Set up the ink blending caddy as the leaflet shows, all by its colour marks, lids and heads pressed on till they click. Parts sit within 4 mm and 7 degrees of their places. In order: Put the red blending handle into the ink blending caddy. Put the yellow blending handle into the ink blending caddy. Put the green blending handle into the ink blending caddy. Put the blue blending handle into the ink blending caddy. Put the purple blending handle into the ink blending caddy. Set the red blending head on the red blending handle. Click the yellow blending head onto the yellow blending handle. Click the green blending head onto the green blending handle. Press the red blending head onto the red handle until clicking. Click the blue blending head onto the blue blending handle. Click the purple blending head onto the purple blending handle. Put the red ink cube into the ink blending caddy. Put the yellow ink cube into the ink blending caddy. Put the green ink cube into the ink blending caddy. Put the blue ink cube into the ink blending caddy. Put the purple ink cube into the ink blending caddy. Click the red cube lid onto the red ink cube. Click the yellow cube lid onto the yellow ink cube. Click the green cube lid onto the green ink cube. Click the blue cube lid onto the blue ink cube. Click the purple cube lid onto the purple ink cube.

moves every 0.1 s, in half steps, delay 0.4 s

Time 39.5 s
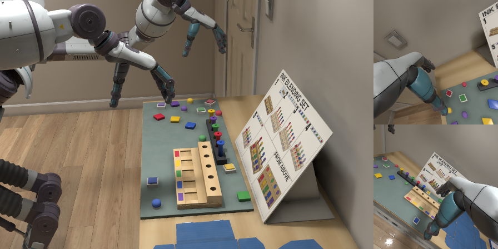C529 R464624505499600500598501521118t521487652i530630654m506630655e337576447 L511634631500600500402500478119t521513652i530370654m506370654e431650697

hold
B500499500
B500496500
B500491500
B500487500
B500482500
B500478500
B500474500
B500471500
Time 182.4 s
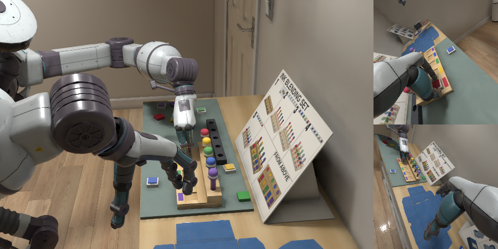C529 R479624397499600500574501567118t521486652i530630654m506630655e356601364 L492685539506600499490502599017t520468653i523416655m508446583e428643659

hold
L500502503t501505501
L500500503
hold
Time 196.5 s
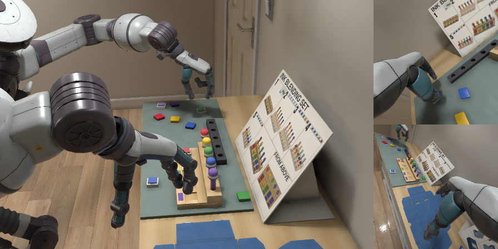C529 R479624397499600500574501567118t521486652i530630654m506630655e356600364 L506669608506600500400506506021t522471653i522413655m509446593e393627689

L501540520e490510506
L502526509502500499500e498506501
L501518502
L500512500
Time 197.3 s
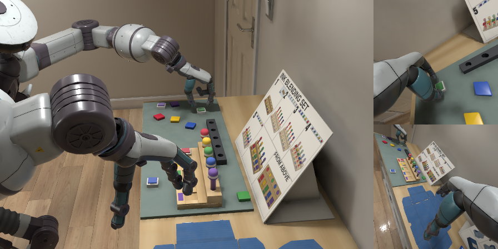C529 R479624397499600500574501567118t521486652i530630654m506630655e356602364 L508684621506600501401506487021t522471653i522413655m509446593e389633691

L499510498
L499520498
L499526498
L500522500
L500518500
L500512500
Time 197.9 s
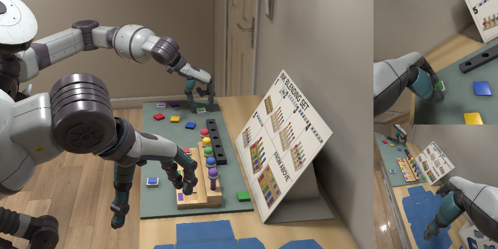C529 R479624397499600500574501567118t521486652i530630654m506630655e356601364 L508684621506600501401506487021t522471653i522413655m509446593e389633691

L500506500
Lt500498500i501503500
Lt500495500i501507500
hold
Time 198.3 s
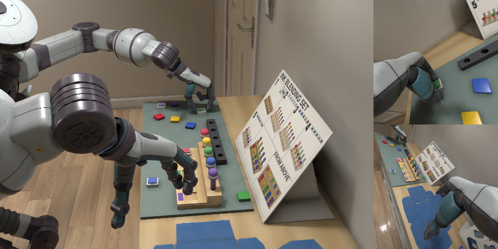C529 R479624397499600500574501567118t521486652i530630654m506630655e356602364 L508689621506600501401506487021t522471653i522413655m509446593e389635691

Lt500495500i500507500
Lt500497499i500503499
Lt501494498i501506498m500500497
Li501505498m500501496
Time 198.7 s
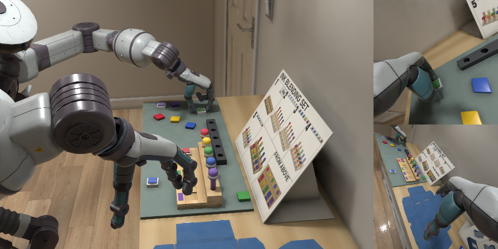C529 R479624397499600500574501567118t521486652i530630654m506630655e356601364 L507689620505600501401505487019t521470653i523416655m509446593e389635691

L501500502t501493499i501505499m500501496
L500496500m500500496
L500486500t500493499m500500496
L500474497
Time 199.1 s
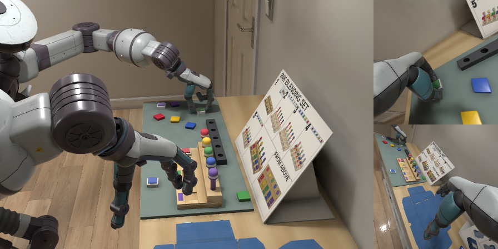C529 R479624397499600500574501567118t521486652i530630654m506630655e356601364 L508689620505600501401505487017t521470653i523420655m509446591e389635691

L498456491i500506499m500499497e503478497
L498444478500502500500e509472495
L495430457500512500500e518468490
L492430434501522502500e524470488
